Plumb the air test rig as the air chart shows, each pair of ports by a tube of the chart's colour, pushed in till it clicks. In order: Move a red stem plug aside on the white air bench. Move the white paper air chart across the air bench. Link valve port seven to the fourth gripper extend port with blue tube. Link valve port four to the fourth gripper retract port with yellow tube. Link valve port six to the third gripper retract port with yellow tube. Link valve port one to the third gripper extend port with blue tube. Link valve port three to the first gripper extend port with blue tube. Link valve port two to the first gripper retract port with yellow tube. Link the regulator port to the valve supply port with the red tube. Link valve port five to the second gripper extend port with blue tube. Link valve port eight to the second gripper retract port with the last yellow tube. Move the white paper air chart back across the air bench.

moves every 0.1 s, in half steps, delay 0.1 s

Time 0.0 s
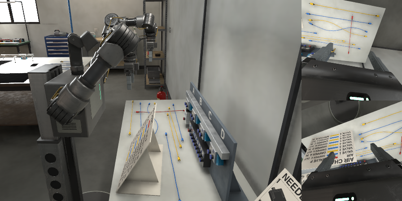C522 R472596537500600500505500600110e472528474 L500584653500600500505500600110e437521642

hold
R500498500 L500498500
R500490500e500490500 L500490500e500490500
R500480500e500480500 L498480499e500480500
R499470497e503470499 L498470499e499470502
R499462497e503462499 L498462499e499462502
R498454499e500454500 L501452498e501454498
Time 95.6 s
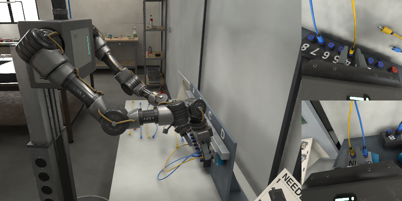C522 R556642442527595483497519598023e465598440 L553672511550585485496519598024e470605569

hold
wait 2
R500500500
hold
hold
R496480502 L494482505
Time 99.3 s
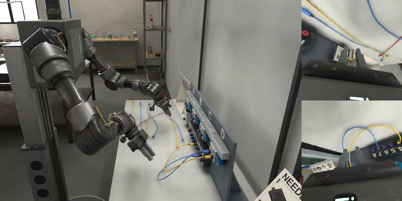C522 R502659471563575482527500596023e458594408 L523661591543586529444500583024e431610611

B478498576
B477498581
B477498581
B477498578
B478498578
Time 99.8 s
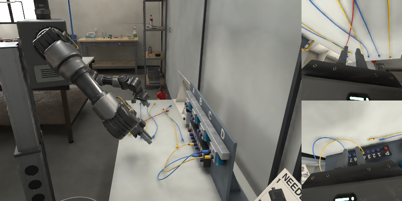C522 R497659507566575501498500600023e475594434 L482661628532586540422500563024e389610619

B479498574
B480498569
B481499565
B483499557
L501500498 B485499551
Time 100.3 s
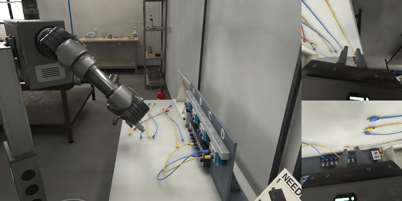C522 R486659535563575518473501596023e482594458 L441660648521586547409501541024e352610616

R501502498 B488499544
B491499533
L503500500 B494499523
R503500497 L504500499 B497500512
B502500504
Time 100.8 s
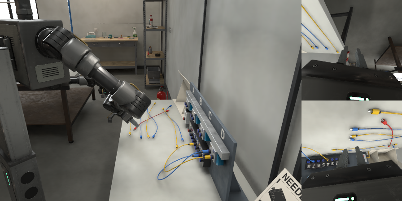C522 R479659546561575525462500593023e484594469 L422660653516586549405501531024e337610612

L504500499 B511500500
B524500500
B536500502
B547500503
B554500502
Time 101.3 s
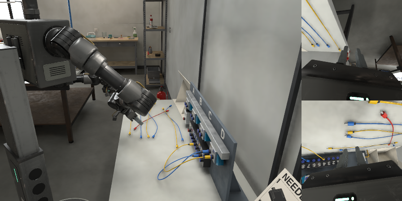C522 R489659555561575525462500593023e494594479 L432660663516586549405500531024e348610623

B561500502
B565500501
B564500500
B563500500
B559500500
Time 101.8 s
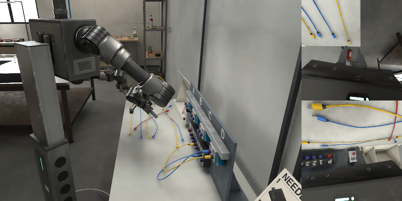C522 R512659580561575525462500593023e517594504 L455660688516586549405500531024e371610647

B551500500
B542500500
B532500500
B519500500
B507500498
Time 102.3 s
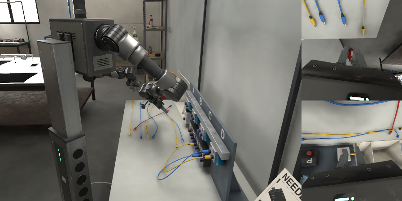C522 R526660596561576524462500593023e531594519 L469661703516586549405500530024e384610662

B500500491
B498500478
R499498496 B498500464
R503502497 L506500497 B498500453
B498500444
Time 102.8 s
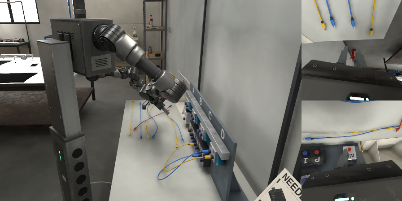C522 R528659583563575519471500596023e527594507 L482660696520586547408500539024e394610663

R503500497 B498500435
L500498497 B498500430
B497500425
R498500499 B497500423
R500500500500502500500 B497500423
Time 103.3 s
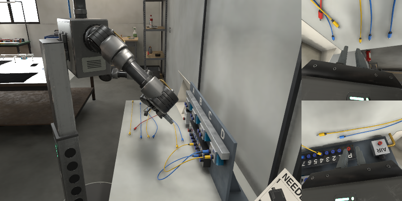C522 R531659547566575502497500600023e509594474 L515660668532586540421500562024e422609659

B498500426
B498500429
B498500436
B497500446
B498500457
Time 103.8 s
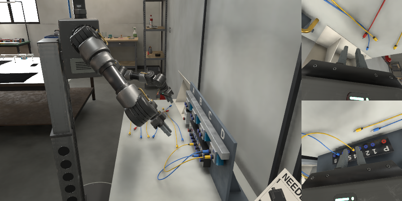C522 R524659514564575485522500597023e485594449 L539660635541586531439500579024e446609650

L499500504 B499500467
R501500504 L499500504 B499500480
R501500504500498500500
R501500504 L497500504
hold
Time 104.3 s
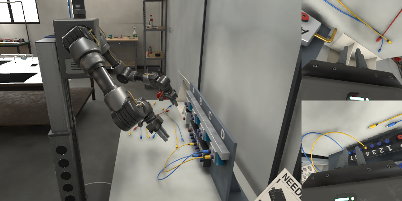C522 R521659506563575481528500596023e478594443 L544660625543586528445500583024e452610646

hold
L500500500
hold
hold
R500500500500502500500 L500500502500498500493
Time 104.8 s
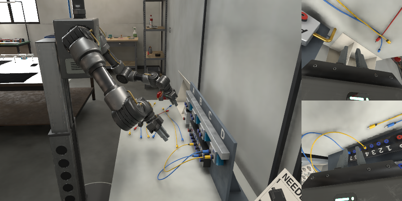C522 R521659506563575482528500596023e478594443 L544660626543586528445500583024e452610646

R502500502502510500500 L497502508500492500500
R503502505504520503500 L494504515502482498500
R507506509505530505500 L488506525502474498500
R508508511507536505500 L485508534504470499500
R514508516507538505500 L480512541504468499500
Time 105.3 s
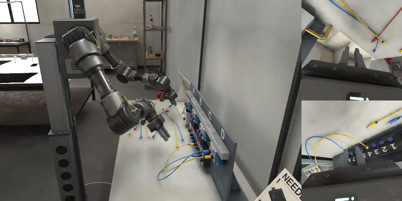C522 R522660507557578473545498589023e470604449 L542662630539585536432500573017e452609647

R521510521507538505500 L478512549504466499500
R526512530507538505500 L476510553504466499500
R529516537507538505500 L473510557504466499500
R534518544507538505500 L471510560504466499500
R538520544507538505500 L470512566504466499500
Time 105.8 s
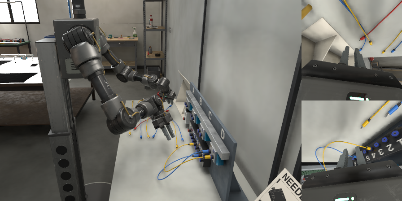C522 R529664515541583462572496569023e469612468 L535664643527583549414499551017e451608651

R536522544508538503500 L470514566504466499500
R531524539508538503500 L470516562504466499500
R525524532507538505500 L472520554504466499500
R518524527507538505500 L475522547504466499500
R513522520507536505500 L480526537502466498500
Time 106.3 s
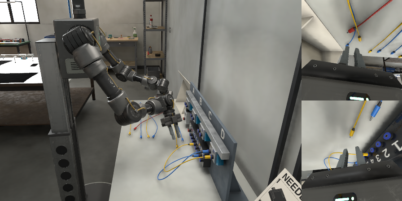C522 R536670524524587456591496541023e474613489 L528669658513581557403499523017e450608653

R510520516508536503500 L483526530502466498500
R506518513507538505500 L487524522504466499500
R502516510507536505500 L488520514504468499500
R501514508507534505500 L491516509504470499500
R497512504506530503500 L493512505502476498500
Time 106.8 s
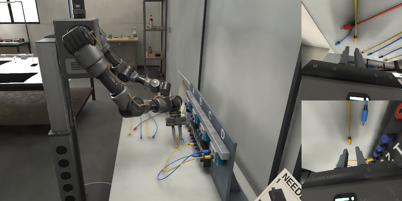C522 R538675527506590457599499511023e476611501 L525675664497579561400500495017e455607647

R498508502506522503500 L495508503502482500500
R498506500504516501500 L498504502502488500500
R498502500502508500500
L500500500500498500500
hold
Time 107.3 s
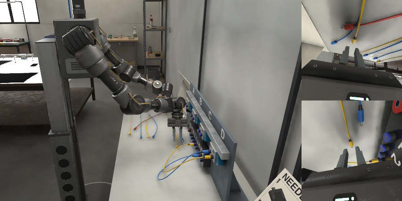C522 R537676527499591459600500499023e477610504 L525676664491579561401500485017e458606644

R500500500
hold
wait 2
R500512500500502500500 L498514500500498500507
R500526500500504500500 L496528499500496498500
R500536500 L496536497500496498500
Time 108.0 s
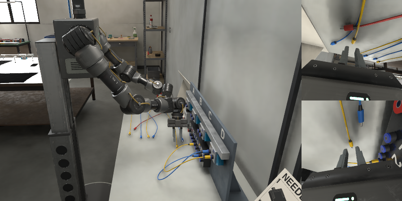C522 R537679527499591459600500497023e477609506 L524678664490579561401500484024e459606642

R500536500500502500500 L498534500500496500500
R500530500 L498528500
R500520500 L500520498
R498510500 L500510498
hold
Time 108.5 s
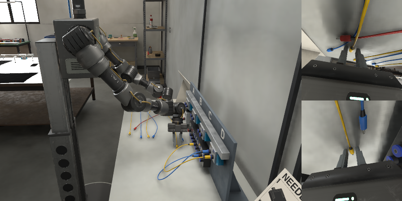C522 R537685527498591459600500496023e478608509 L524685664489579561402500482024e462605637

hold
R500500500
hold
R500500500500502500476 L500500500500500500476
hold
hold
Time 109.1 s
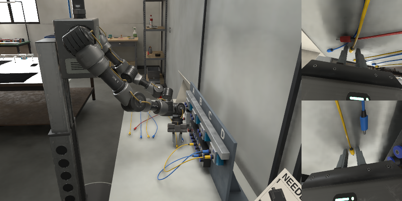C522 R537685527498591459600500496015e477608509 L524685664489579561402500483024e461606637

hold
hold
hold
hold
hold
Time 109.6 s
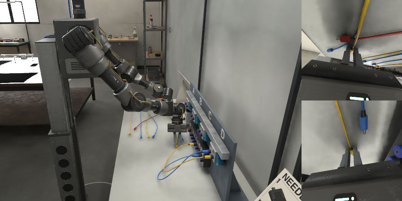C522 R537685527498591459600500496011e477608509 L524685664489579561402500483011e462606637

hold
hold
hold
hold
R500486502 L500486500
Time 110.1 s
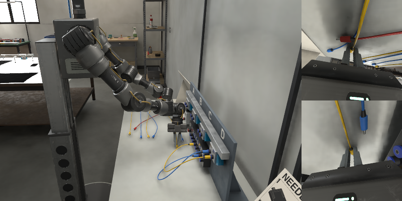C522 R537685527498591459600500496011e477608509 L524685664489579561402500483011e462606637

R501472504500498500500 L501470496
R501458504500490498500 L502454488499508496500
R502450500498480498500 L501442478499516494500
R505444495497470495500 L503432468497524491500
R508444489497466495500 L509428457495530491500
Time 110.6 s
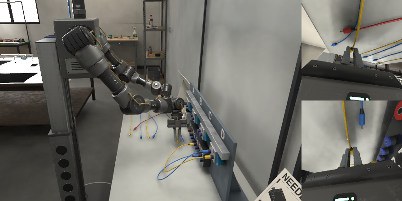C522 R538675528505591459600498508011e476610502 L525673660499580560400504492011e454608647

R507448481497462495500 L510434447495534491500
R508450477496462497500 L511442439496534489500
R506452473494462497500 L510450431496534489500
R504452470495462495500 L509454427496534489500
R503454468495460495500 L506460420496536489500
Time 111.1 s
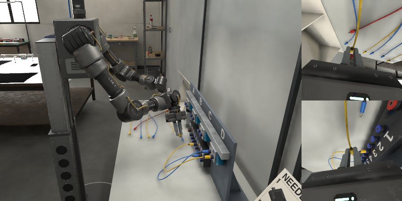C522 R539662522522589460592495540011e474612487 L527659644523581554403513521011e449608655

R501454466493462495500 L502464417494536489500
R502452462493462495500 L502466409494536487500
R498452457493464495500e479502440 L498468405496534487500
R497452453491464495500e475502440 L497472400496534489500
R495452451489464492500 L493474396496534489500
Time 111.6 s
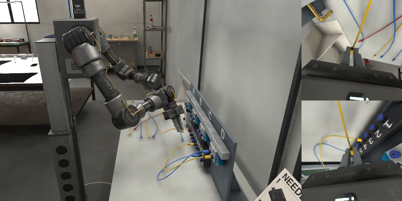C522 R539650513539585465573494568011e470613472 L527651622545579540416524548011e450606657

R495452451489464492500 L491476398496534489500
R494450448491464493500 L488478395496536487500
R494452448491464493500 L487480397496536487500
R493454450489464490500 L487480399496534487500
R496458457489466490500 L487480409496532489500
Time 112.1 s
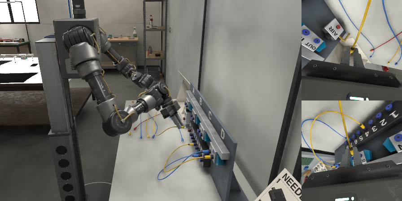C522 R538638500555579473548497587011e462611455 L524645597563574522436534569011e458602655

R497462463491468491500 L488480419495532491500
R498472473493472493500 L491482440497526491500
R498482486495478495500 L494486459497520493500
R501490494 L499492480
hold
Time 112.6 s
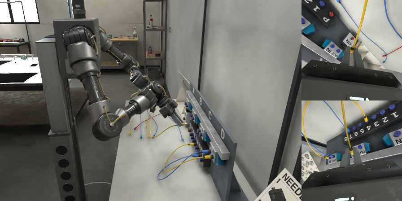C522 R537632494564575481529500596011e455610447 L522641583570571507453539579011e464597654

L500500500500502500500
hold
hold
hold
B502500493
